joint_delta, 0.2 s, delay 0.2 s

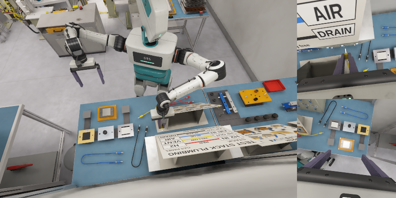R joints 146 66 -114 112 116 -94 20, 405 -298 338, 24 11 -97, 42 -91 0, 128. L joints 128 33 -125 98 107 -72 80, 521 200 212, 21 9 -97, 42 -91 1, 14. Torso joints 366. Base. Camera 777 197 1060, -44 -14 -89, -28 96 -1

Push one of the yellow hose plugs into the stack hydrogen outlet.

R500500500501500500501500 L516617505568456460476486 B500500500
